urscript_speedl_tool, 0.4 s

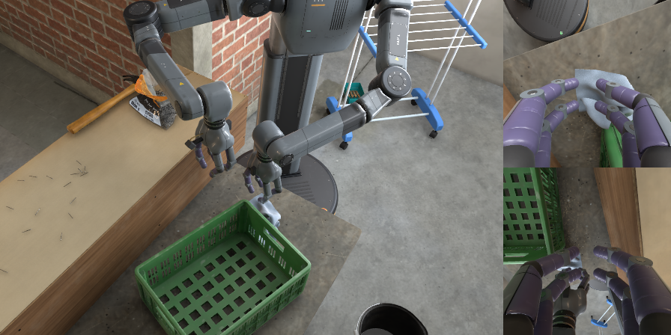R -40 1093 938, 0 100 0, -65 0 76, 22, tips 22 -22 175, 22 20 175, -22 20 175, -22 -20 175. L 119 1283 995, 0 100 0, 62 0 -78, 28, tips 22 23 176, 22 -24 176, -22 -24 176, -22 24 176. Camera 1354, 5 76 65, 100 -7 0

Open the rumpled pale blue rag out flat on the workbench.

speedl(in_tool([0.000, 0.000, 0.000, 0.00, 0.00, 0.00]), a=5) # right
rq_move(209) # right
set_thumb([0.000, 0.000, 0.000]) # right
set_index([0.000, 0.000, 0.000]) # right
set_middle([0.000, 0.000, 0.000]) # right
set_ring([0.000, 0.000, 0.000]) # right
speedl(in_tool([-0.003, -0.005, 0.094, 0.00, 0.00, 0.00]), a=5) # left
rq_move(207) # left
set_thumb([0.000, 0.000, 0.000]) # left
set_index([0.000, 0.000, 0.000]) # left
set_middle([0.000, 0.000, 0.000]) # left
set_ring([0.000, 0.000, 0.000]) # left
